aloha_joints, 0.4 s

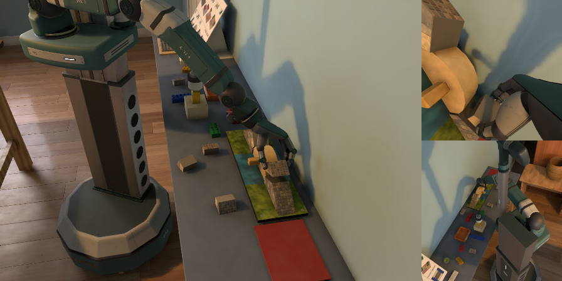R joints -82 78 53 0 -49, 185 775 891, 50 28 -82, -49 87 0, 44, tips 15 16 125, 21 75 125, 4 76 125. Torso joints 761. Base. Camera 954 834 1565, -74 -25 -62, -32 95 1
[-1.430, 1.362, 0.931, -0.005, -0.860, 0.46, 0.015, 0.016, 0.125, 0.021, 0.075, 0.125, 0.004, 0.076, 0.125, 0.761, 0.000, 0.000, 0.000]

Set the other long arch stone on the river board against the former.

[-1.432, 1.399, 0.892, -0.006, -0.858, 0.31, 0.015, 0.037, 0.121, 0.020, 0.062, 0.122, 0.004, 0.068, 0.123, 0.761, 0.000, 0.000, 0.000]
